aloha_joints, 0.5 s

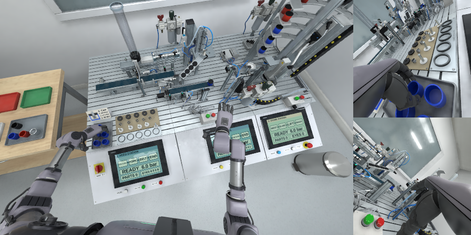R joints -9 6 115 164 35 -167, 523 -217 211, 56 -21 -80, 82 -2 57, 96, tips 15 -12 123, 26 105 124, 5 106 125, -16 106 122, -40 102 103. L joints -13 48 78 84 -41 -55, 361 534 35, 2 -1 -100, -90 43 -3, 35, tips 15 -23 124, 23 -72 125, 5 -73 125, -11 -40 63, -27 -38 56. Torso joints 599. Base. Camera 216 6 886, 36 4 -93, 11 -99 0
[-0.234, 0.832, 1.367, 1.459, -0.712, -0.959, 0.36, 0.015, -0.023, 0.124, 0.023, -0.072, 0.125, 0.005, -0.073, 0.125, -0.011, -0.040, 0.063, -0.027, -0.038, 0.056, -0.153, 0.099, 1.999, 2.857, 0.616, -2.923, 1.00, 0.015, -0.012, 0.123, 0.026, 0.105, 0.124, 0.005, 0.106, 0.125, -0.016, 0.106, 0.122, -0.040, 0.102, 0.103, 0.599, 0.000, 0.000, 0.000]

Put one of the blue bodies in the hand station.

[-0.400, 0.898, 1.665, 1.300, -0.645, -0.675, 0.20, 0.016, -0.035, 0.122, 0.022, -0.063, 0.124, 0.005, -0.068, 0.124, -0.011, -0.041, 0.058, -0.027, -0.039, 0.053, -0.153, 0.101, 1.999, 2.858, 0.617, -2.922, 1.00, 0.015, -0.012, 0.123, 0.026, 0.105, 0.124, 0.005, 0.106, 0.125, -0.016, 0.106, 0.122, -0.040, 0.102, 0.103, 0.599, 0.000, 0.000, 0.000]
